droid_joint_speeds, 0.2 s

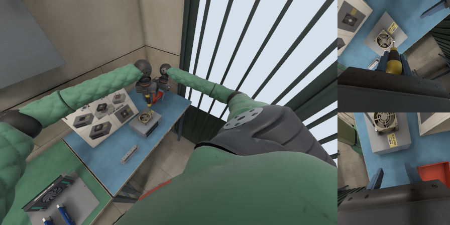R joints 27 56 -28 104 85 -94 -76, 684 -402 163, -12 41 -91, 96 28 0, 60. L joints 77 3 -85 98 77 -96 52, 609 -272 270, 0 0 -100, -67 -74 0, 29. Torso joints 875. Base. Head -38 50. Camera 126 -55 769, 50 -39 -77, -62 -79 0

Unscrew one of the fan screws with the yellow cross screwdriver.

[0.00, 0.00, 0.00, 0.00, 0.00, 0.00, 0.00, 0.46, 0.02, -0.01, -0.03, -0.01, 0.02, 0.03, -0.50, 1.00, 0.001, 0.000, 0.000, 0.00, 0.00, 0.00]
